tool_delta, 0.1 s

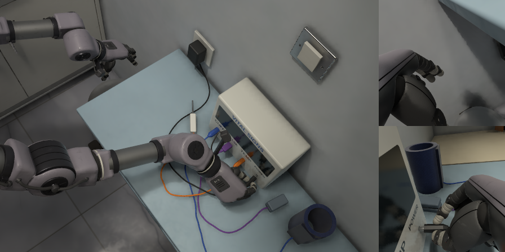R 245 986 285, 61 75 26, 42 -2 -91, 0, tips 14 37 124, 21 58 125, 5 43 72, -11 40 64, -27 37 57. L -136 1121 703, 0 100 0, -79 0 -61, 96, tips 15 12 123, 26 -105 124, 5 -106 125, -16 -106 122, -40 -102 103. Camera 1855, 8 91 41, 100 -9 0

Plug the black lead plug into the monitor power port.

R499501500t504520492i498480490m500500497r500500497l500500499 L500500500500500500500
